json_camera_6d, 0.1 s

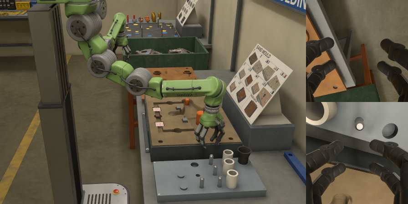R 238 171 1418, -1 90 44, -92 16 -35, 35, tips 18 -26 147, 18 25 147, -18 26 146, -18 -25 146. L -210 -286 2197, 0 90 43, -97 -11 23, 63, tips 18 39 147, 18 -39 147, -18 -39 147, -18 39 147. Base. Camera 891, 0 -90 -43
{"right": {"position": [0.238, 0.171, 1.418], "rotation": [0.387, 0.406, -0.828, -0.922, 0.165, -0.350], "gripper": 0.035, "thumb": [0.018, -0.026, 0.147], "index": [0.018, 0.025, 0.147], "middle": [-0.018, 0.026, 0.146], "ring": [-0.018, -0.025, 0.146]}, "left": {"position": [-0.210, -0.286, 2.197], "rotation": [-0.250, 0.420, -0.873, -0.968, -0.108, 0.225], "gripper": 0.063, "thumb": [0.018, 0.039, 0.147], "index": [0.018, -0.039, 0.147], "middle": [-0.018, -0.039, 0.147], "ring": [-0.018, 0.039, 0.147]}, "base": [0.000, 0.000, 0.000]}

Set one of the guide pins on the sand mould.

{"right": {"position": [0.240, 0.191, 1.408], "rotation": [0.412, 0.396, -0.821, -0.911, 0.178, -0.372], "gripper": 0.035, "thumb": [0.018, -0.026, 0.147], "index": [0.018, 0.025, 0.147], "middle": [-0.018, 0.025, 0.146], "ring": [-0.018, -0.025, 0.146]}, "left": {"position": [-0.209, -0.286, 2.197], "rotation": [-0.250, 0.420, -0.873, -0.968, -0.108, 0.225], "gripper": 0.063, "thumb": [0.018, 0.039, 0.147], "index": [0.018, -0.040, 0.147], "middle": [-0.018, -0.039, 0.147], "ring": [-0.018, 0.039, 0.147]}, "base": [0.000, 0.000, 0.000]}
